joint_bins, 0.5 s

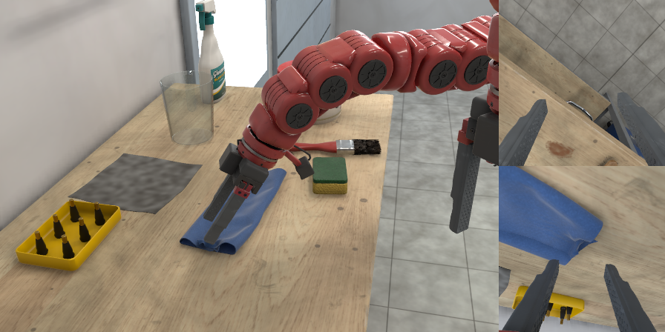R joints -12 23 13 6 1 -22 14, 827 -306 54, 49 -23 -84, 41 91 -1, 51. L joints 17 35 -15 2 8 -37 16, 707 97 221, 0 0 -100, 0 100 0, 80. Torso joints 753. Camera 1096 341 529, -41 -78 -47, -87 49 -4

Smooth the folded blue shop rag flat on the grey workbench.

122 114 171 153 231 99 82 255 127 128 129 127 128 129 127 255 128
